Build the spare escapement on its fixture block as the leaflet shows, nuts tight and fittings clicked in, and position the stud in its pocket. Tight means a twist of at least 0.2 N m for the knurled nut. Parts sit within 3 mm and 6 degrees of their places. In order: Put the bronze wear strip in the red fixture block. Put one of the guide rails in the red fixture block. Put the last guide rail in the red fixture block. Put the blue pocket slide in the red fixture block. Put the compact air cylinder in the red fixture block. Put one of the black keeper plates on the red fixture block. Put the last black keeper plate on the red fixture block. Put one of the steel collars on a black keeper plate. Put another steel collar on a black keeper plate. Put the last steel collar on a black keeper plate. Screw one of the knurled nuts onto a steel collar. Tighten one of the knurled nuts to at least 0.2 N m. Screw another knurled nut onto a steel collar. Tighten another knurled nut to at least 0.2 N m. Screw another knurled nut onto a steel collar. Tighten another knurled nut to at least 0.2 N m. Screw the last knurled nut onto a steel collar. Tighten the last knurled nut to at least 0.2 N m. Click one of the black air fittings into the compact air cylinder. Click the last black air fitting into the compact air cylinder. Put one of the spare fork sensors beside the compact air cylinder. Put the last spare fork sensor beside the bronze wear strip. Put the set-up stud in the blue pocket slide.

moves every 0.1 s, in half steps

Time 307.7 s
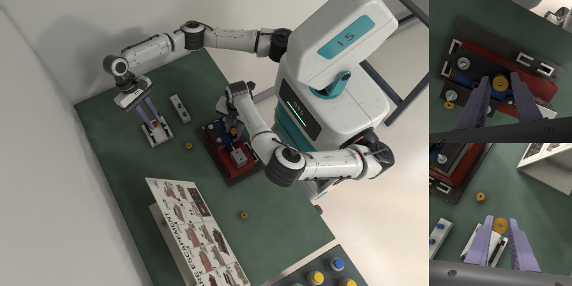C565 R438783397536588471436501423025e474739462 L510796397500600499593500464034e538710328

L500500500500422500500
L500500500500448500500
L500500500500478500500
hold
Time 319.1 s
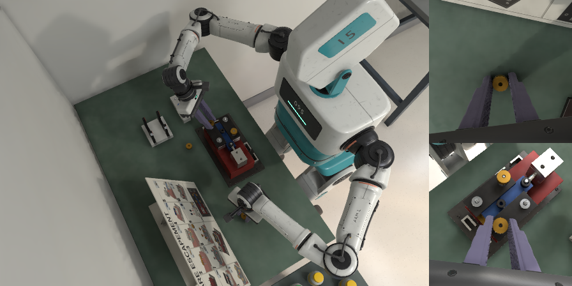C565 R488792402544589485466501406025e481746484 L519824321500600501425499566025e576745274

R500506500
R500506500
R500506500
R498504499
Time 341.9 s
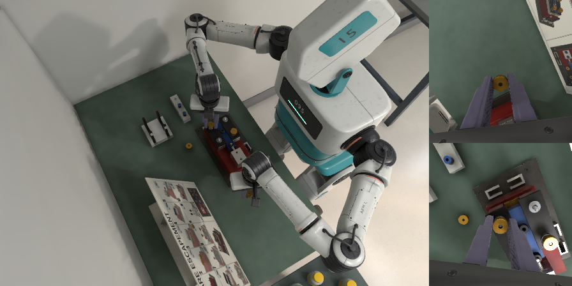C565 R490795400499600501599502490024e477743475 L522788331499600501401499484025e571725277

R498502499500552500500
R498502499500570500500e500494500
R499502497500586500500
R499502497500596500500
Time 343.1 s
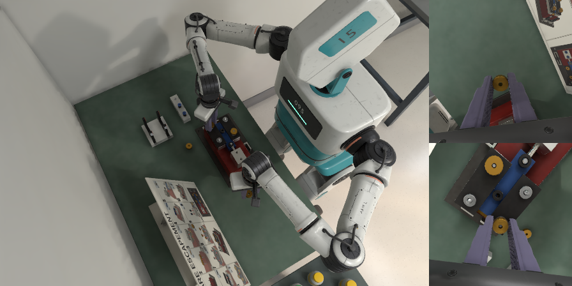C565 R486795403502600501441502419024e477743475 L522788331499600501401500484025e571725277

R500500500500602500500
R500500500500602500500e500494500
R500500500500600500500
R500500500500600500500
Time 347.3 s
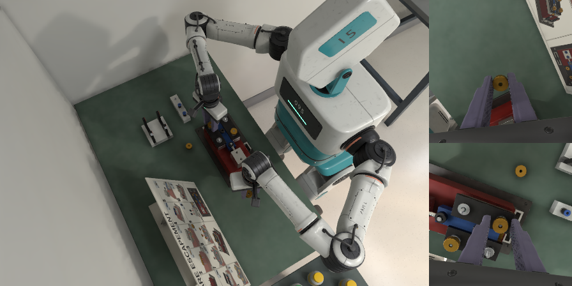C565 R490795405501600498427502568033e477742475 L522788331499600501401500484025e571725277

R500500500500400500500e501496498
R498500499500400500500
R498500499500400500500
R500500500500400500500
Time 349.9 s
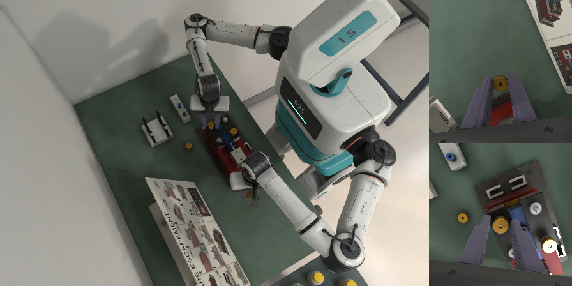C565 R490795400498600501600502498033e477743475 L522788331499600501401500484025e571724277

hold
hold
hold
hold
hold
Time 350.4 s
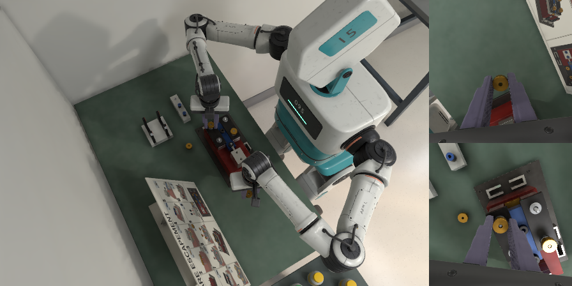C565 R490795400498600501600502498025e477743475 L522788331499600501401500484025e571724277

R500500500500516500500
R500502500500534500500
R500502500500552500500
R500502500500570500500e499494502
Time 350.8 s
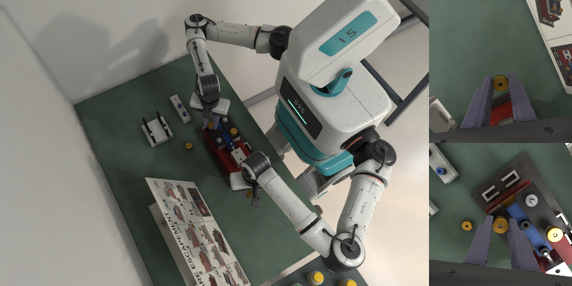C565 R489795400499600502595502468025e477744475 L522788331499600501401500484025e571724277

R500500500500586500500
R500500500500596500500
R500500500500598500500
R500500500500600500500
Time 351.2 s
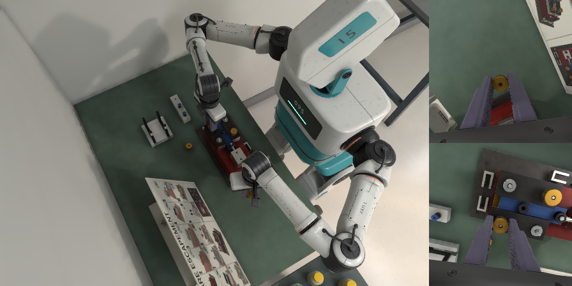C565 R488795400500600502549502413025e477743475 L522788331499600501401499484025e571725277

R500500500500600500500
R500500500500600500500
R500500500500600500500e501494503
R500500500500600500500
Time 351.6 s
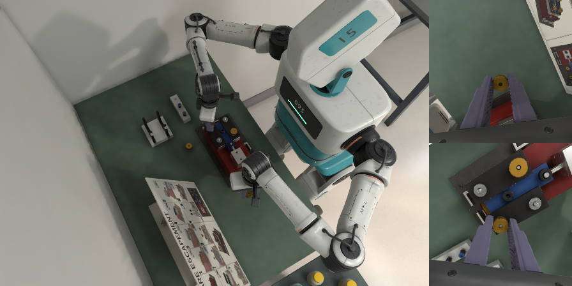C565 R486795402502600501475502403025e477743475 L522788331499600501401500484025e571724277

R500500500500600500500
R500500500500600500500
R501500498500600500500
R501500498500600500500e498494499
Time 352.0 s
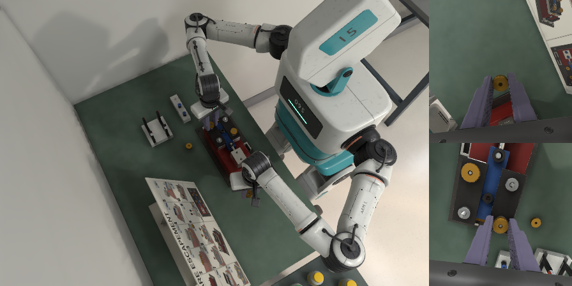C565 R487795404502600500415502448025e478743475 L522788331499600501401500484025e571724277

R501500498500600500500
R500500500500600500500
R500500500500600500500
R500500500500600500500
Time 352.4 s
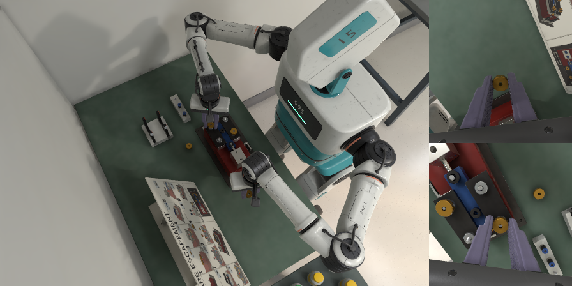C565 R488795405501600498402502521025e477742475 L522788331499600501401499484025e571725277

R501500498500600500500
R499500497500600500500e499494502
R501498498500600500500
R500498500500602500500
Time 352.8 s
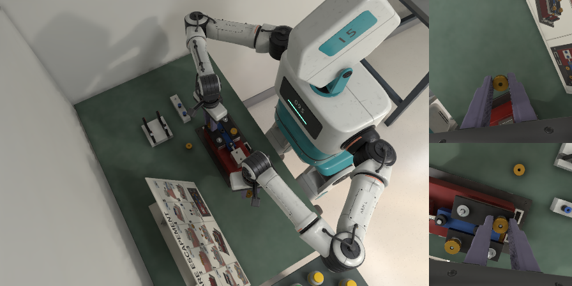C565 R490795405500600498445502583025e477741475 L522788331499600501401500484025e571724277

R500500500500602500500
R500500500500600500500
R500500500500600500500
R500500500500600500500e500494500
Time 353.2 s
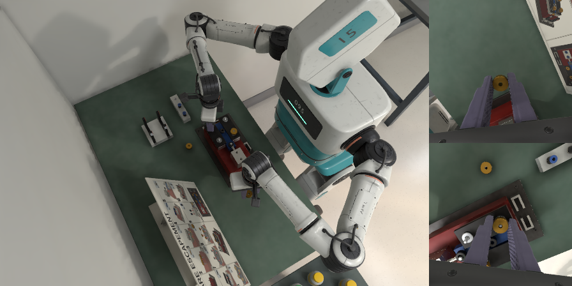C565 R492795403498600498519502598025e477742475 L522788331499600501401500484025e571725277

R500500500500600500500
R500500500500598500500
R500500500500586500500
R500500500500568500500
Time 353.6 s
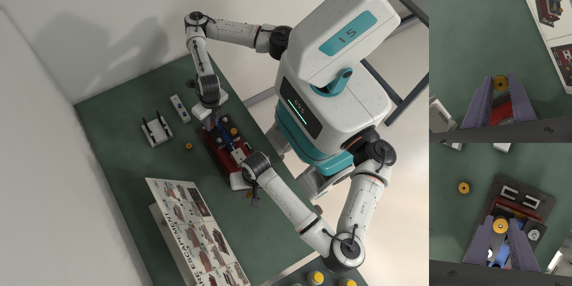C565 R491796401498600500577502564025e477741475 L522788331499600501401500484025e571724277

R500500500500538500500
hold
hold
R500500500500500500515
R500500500500500500509
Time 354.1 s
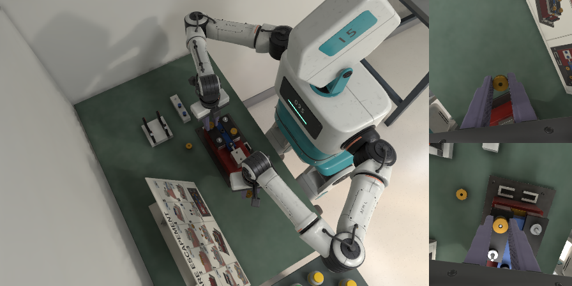C565 R491796401498600500583502555025e477741475 L522788331499600501401500484025e571724277

hold
hold
hold
hold
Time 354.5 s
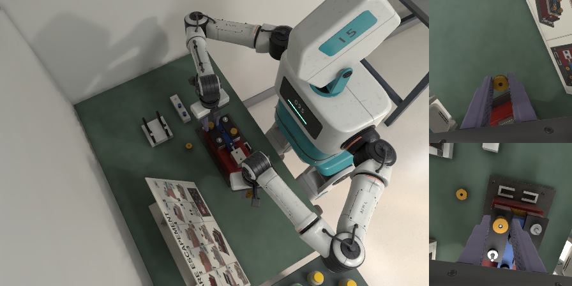C565 R491796401498600500583502556034e477741475 L522788331499600501401500484025e571724277

R500500500500498500500
R500500500500484500500
R500498500500468500500
R500498500500450500500
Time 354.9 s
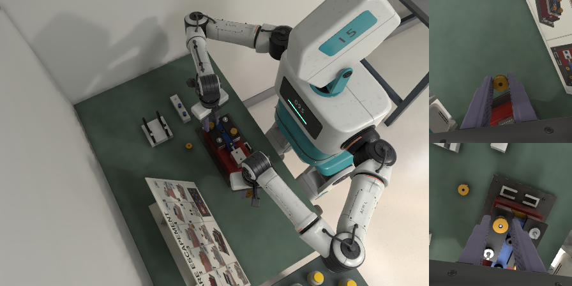C565 R491795401498600500572502569034e477741475 L522788331499600501401500484025e571724277

R500500500500432500500e500494500
R500500500500418500500
R498500499500410500500
R498500499500404500500
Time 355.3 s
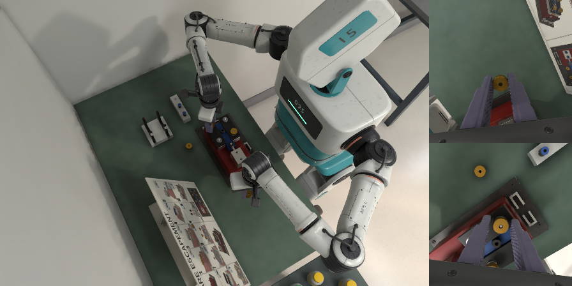C565 R491795403498600498516502599034e477741475 L522788331499600501401500484025e571724277

R500500500500404500500
R500500500500404500500
R499500502500404500500
R500500500500404500500e500496500
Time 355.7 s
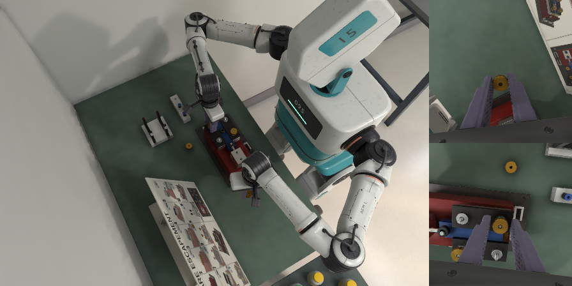C565 R490795405500600498446502584034e477742475 L522788331499600501401500484025e571724277

R500500500500402500500
R500500500500402500500
R499500502500404500500
R500500500500404500500
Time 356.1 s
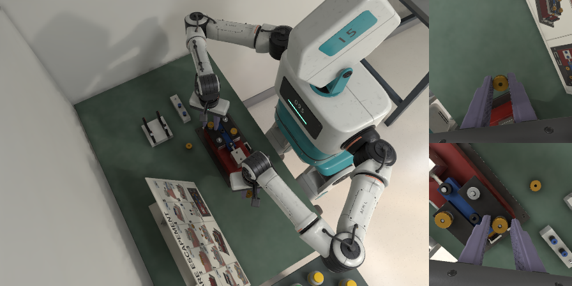C565 R488795405502600498403502525034e478742475 L522788331499600501401500484025e571724277

R500500500500404500500
R500500500499404502500
R500500500499404502500e500494500
R499500502500404500500
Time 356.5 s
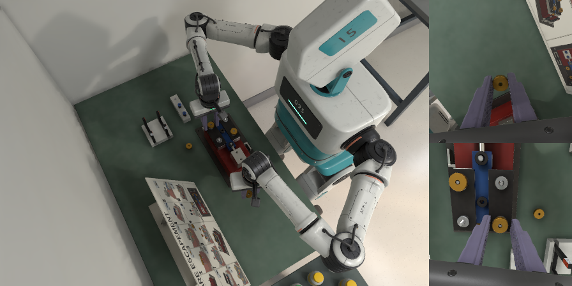C565 R487795404502600500412502453034e478742475 L522788331499600501401500484025e571724277

R500500500500404500500
R500500500500404500500
R500500500500402500500
R500500500500402500500
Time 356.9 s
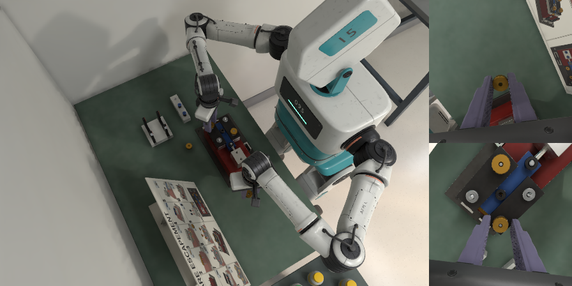C565 R486795402502600501467502406034e477743475 L522788331499600501401500484025e571724277

R502500501500406500500
R500500500499418502500
R501500498499436502500e499494502
R501500498500464500500
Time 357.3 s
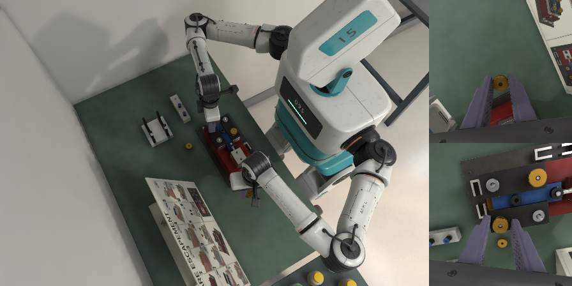C565 R487795401500600502522502402034e477743475 L522788331499600501401500484025e571724277

hold
hold
R500500500500500500466
hold
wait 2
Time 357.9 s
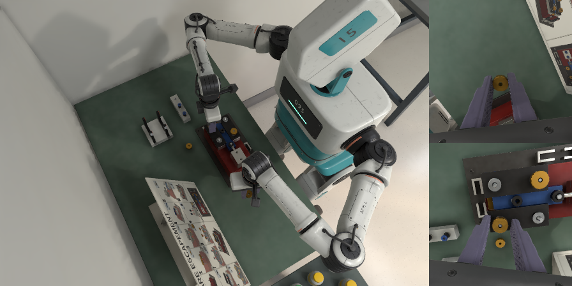C565 R487795400501600502524502403034e477742475 L522788331499600501401500484025e571724277

hold
hold
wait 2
R500500500500516500500
R500502500500534500500
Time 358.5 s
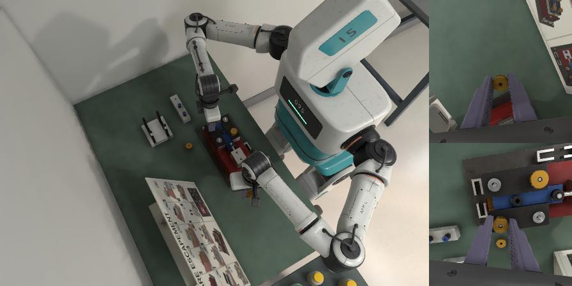C565 R487795401501600502519502402024e477742475 L522788331499600501401500484025e571724277

R500502500500552500500
R500500500500566500500
R500500500500582500500
R500500500500592500500
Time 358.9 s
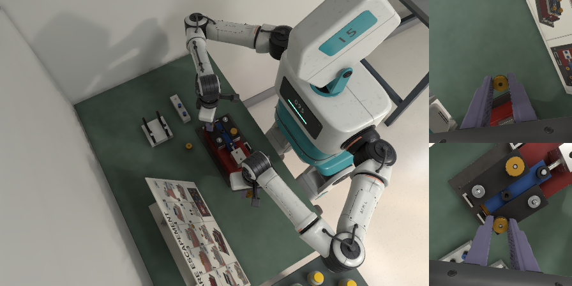C565 R486795402502600502470502405024e477743475 L522788331499600501401500484025e571724277

R500500500500596500500
R500500500500596500500e499494502
R503500499500596500500
R503500499500596500500
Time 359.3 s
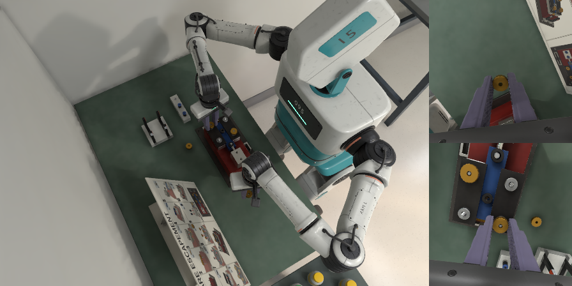C565 R487795404502600500414502449024e477742475 L522788331499600501401500484025e571725277

R503500499500596500500
R501500498500596500500
R501500498500596500500
R500500500500598500500
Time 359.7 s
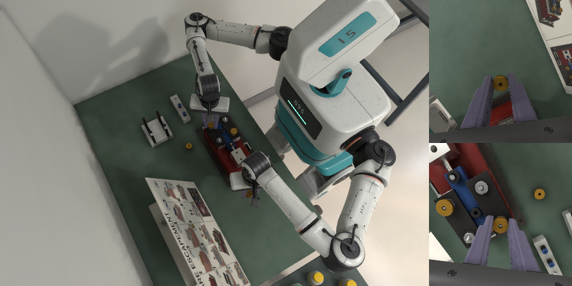C565 R488795405502600498402502520024e477742475 L522788331499600501401499484025e571725277

R500500500500598500500e501494498
R500500500500596500500
R498500499500596500500
R498500499500598500500
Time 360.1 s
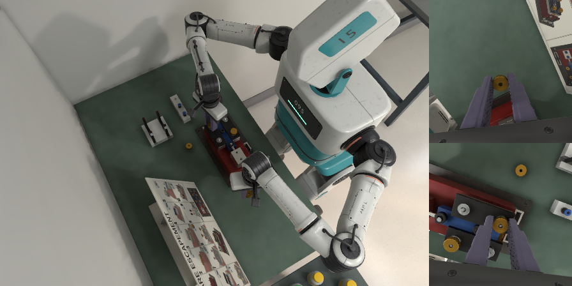C565 R490795405500600498441502581024e477742475 L522788331499600501401500484025e571725277

R498500499500600500500
R498500499500600500500e500494500
R500500500500600500500
R500500500500600500500
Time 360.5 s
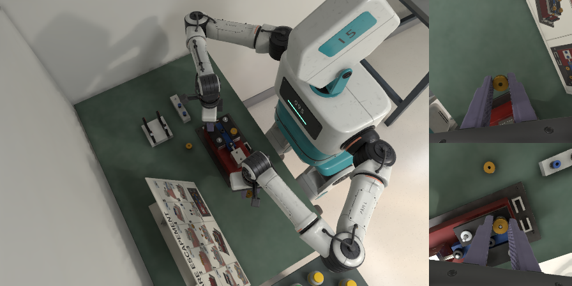C565 R491795403499600498511502599025e477741475 L522788331499600501401500484025e571725277

R500500500500598500500
R500500500500598500500
R501500498500586500500
R501500498500566500500
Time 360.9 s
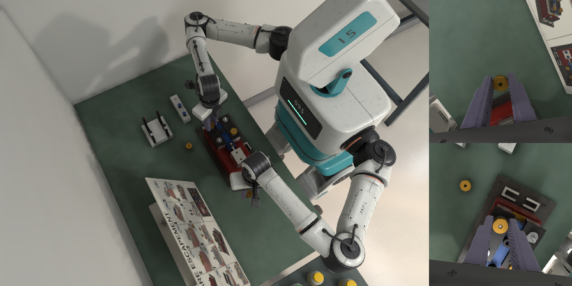C565 R491795402498600500572502570025e477742475 L522788331499600501401500484025e571725277

R500500500500540500500
hold
hold
R500500500500502500517
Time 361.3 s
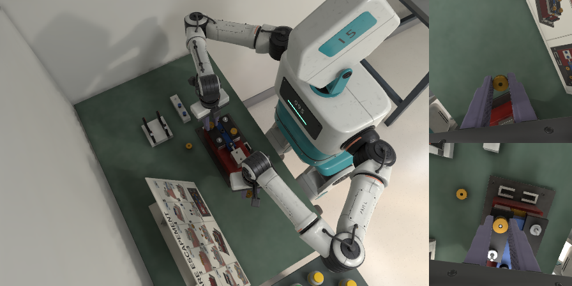C565 R491795401498600500582502557025e477742475 L522788331499600501401500484025e571725277

hold
hold
hold
hold
hold
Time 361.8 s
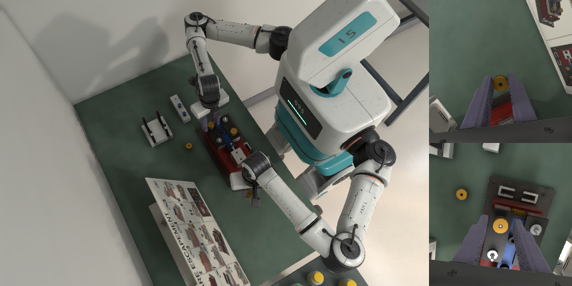C565 R491795401498600500583502556042e477742475 L522788331499600501401500484025e571725277

R501474498500494500500
R499452497500486500500
R489454496500474500500e497468495 Le502500501
R479468493500466500500e500462500
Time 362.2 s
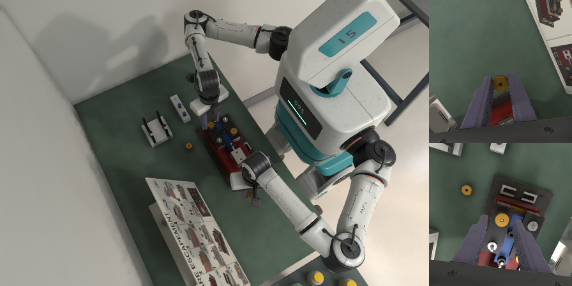C565 R490788401498600500576502565042e477737474 L522788331499600501401499484025e571725277

R472482491500464500500e501470498
R468494487500464500500
R466502487500464500500
R466504487500464500500
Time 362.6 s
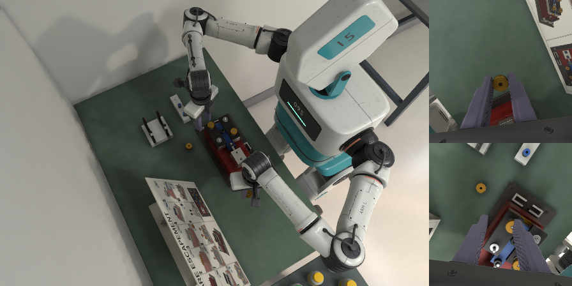C565 R484786399498600499555502583042e476734472 L522788331499600501401499484025e571725277

R466506487500462500500
R468508487500462500500
R468508487499464502500
R468508487499464502500
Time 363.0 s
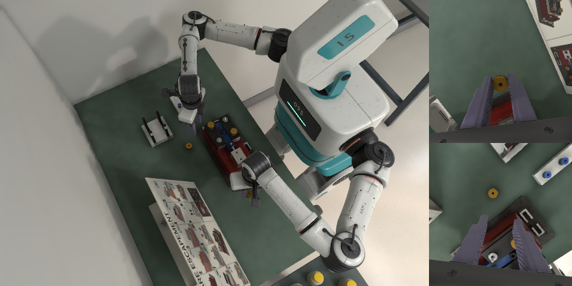C565 R477787397499600499529502596042e476736470 L522788331499600501401500484025e571725277

R472514489500464500500
R475522492500464500500
R481534494499464502500e499508497
R485542495499464502500
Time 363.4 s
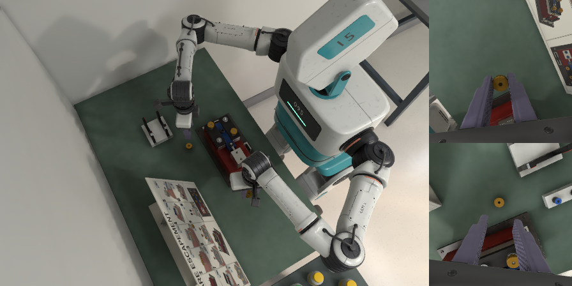C565 R471792395499600498502502600042e475738468 L522788331499600501401500484025e571725277

R491550497500462500500
R495554496500462500500
R497554497499464502500
R496554499499464502500
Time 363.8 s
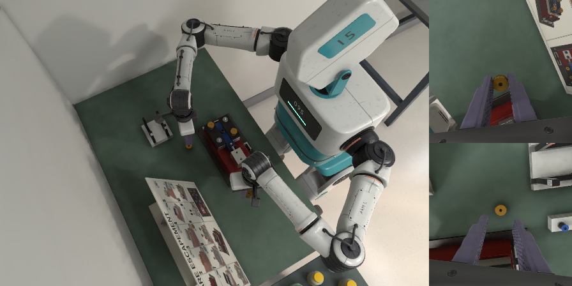C565 R469804395499600498473501596042e475742468 L522788331499600501401500484025e571725277

R496550499498468499500
R496542499498472499500
R497532501500480500500
R500522500500486500500
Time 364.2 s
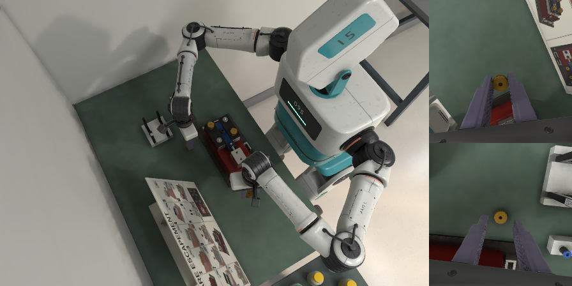C565 R468813396500600498453502588042e476746468 L522788331499600501401500484025e571725277

hold
R500502500
hold
hold
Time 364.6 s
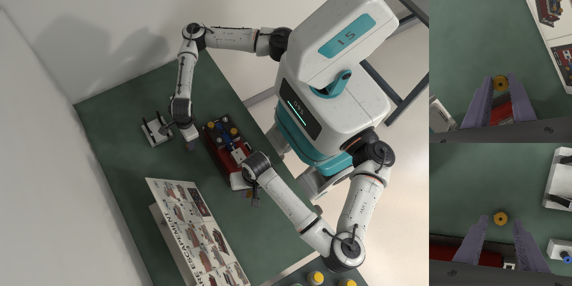C565 R468815396500600498450502587042e476747468 L522788331499600501401500484025e571725277

R500512500500500500496
R502524501
R502526501
R502526501500500500506
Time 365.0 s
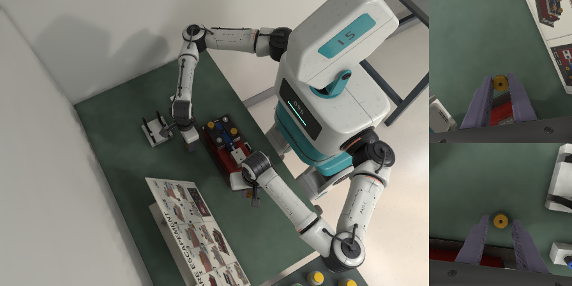C565 R468819396500600498450502587038e476749468 L522788331499600501401500484025e571725277

R500526500
R500524500
R502514501
hold
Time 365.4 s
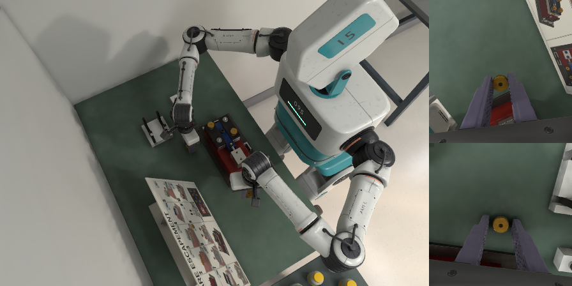C565 R468823396500600498450502587038e476751468 L522788331499600501401500484025e571725277

hold
hold
hold
hold
R500500500500500500462
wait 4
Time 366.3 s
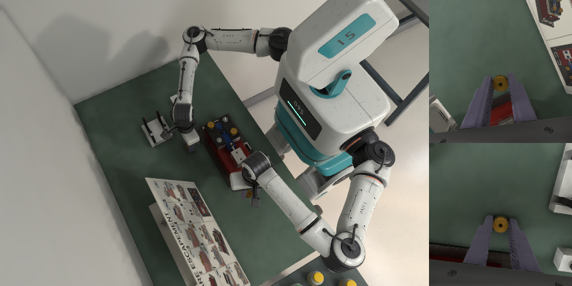C565 R468823396500600498450502587025e476751468 L522788331499600501401500484025e571725277

hold
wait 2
R498478499500492500500e496482499
R498452499500484500500
R500426500500476500500
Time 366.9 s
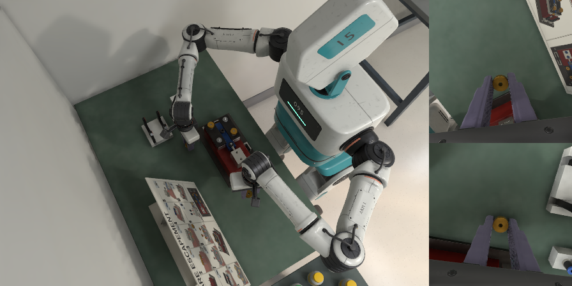C565 R468818396500600498445502584025e476748468 L522788331499600501401500484025e571725277

R500412500500472500500
R500406500500470500500
R500406500502468501500
R499410502502468501500
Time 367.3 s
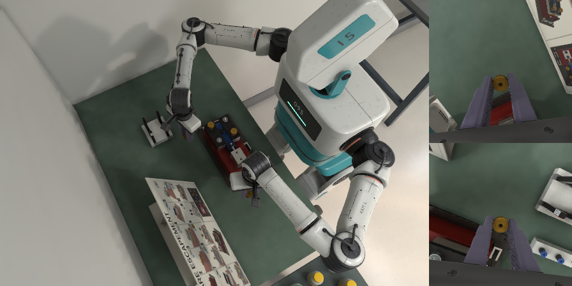C565 R467798396500600498427502569025e475740468 L522788331499600501401500484025e571725277

R503420503501468498500
R513446506501468498500e501472498
R522470509500466500500
R527486513500466500500
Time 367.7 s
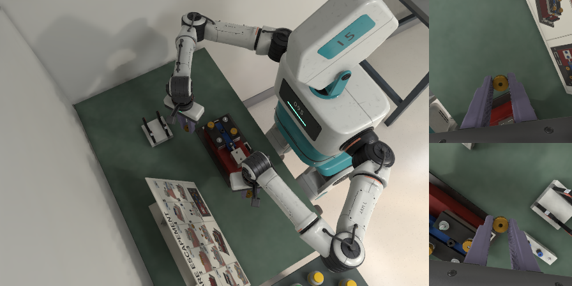C565 R469785398501600498412502548025e475734468 L522788331499600501401500484025e571725277

R529494514500466500500
R531500514500466500500
R534500513500466500500
R534500513501466498500
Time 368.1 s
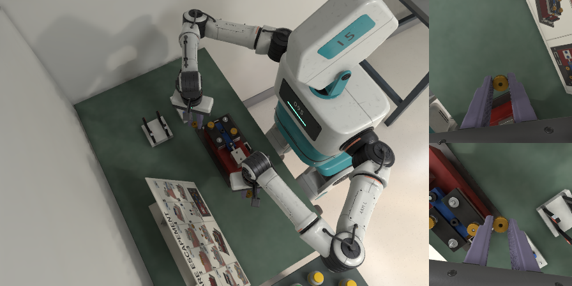C565 R475785401501600498403501523025e476735471 L522788331499600501401500484025e571725277

R532500513501466498500
R532500513500466500500
R532500513502466501500
R532498513502466501500
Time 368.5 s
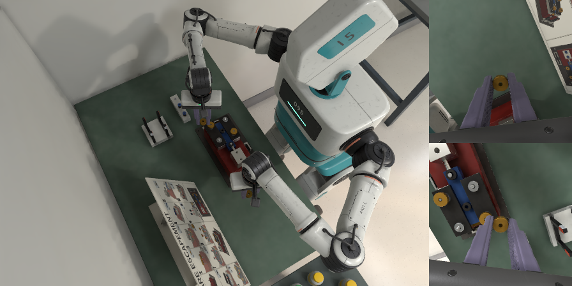C565 R482785403501600499400501497025e477735473 L522788331499600501401500484025e571725277

R531498514501466498500
R531500514501466498500e504496514
R531502514500466500500
R531500514500466500500
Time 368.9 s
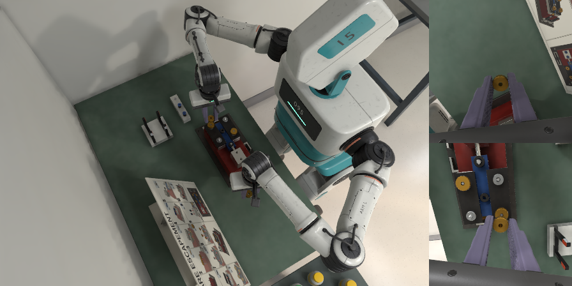C565 R488785406502600499404501471025e477735476 L522788331499600501401500484025e571725277

R531498514501466498500
R529500514501466498500
R528506511500464500500
R526510511500466500500
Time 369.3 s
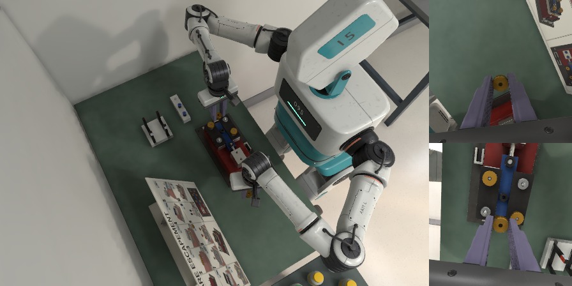C565 R494785408502600500416502446025e478736477 L522788331499600501401500484025e571725277

R525514513501466498500
R522518511501470498500
R516520509500474500500
R511516506500480500500
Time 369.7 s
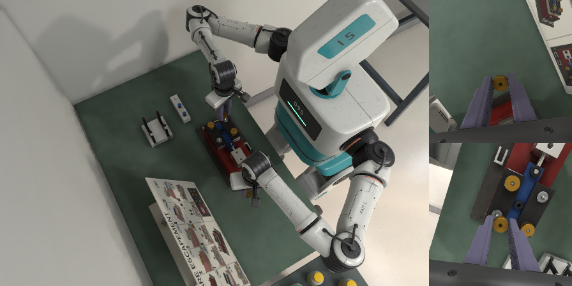C565 R499789410502600501431502428025e479738479 L522788331499600501401500484025e571725277

R507512504500486500500
R503506503
hold
hold
R500500500
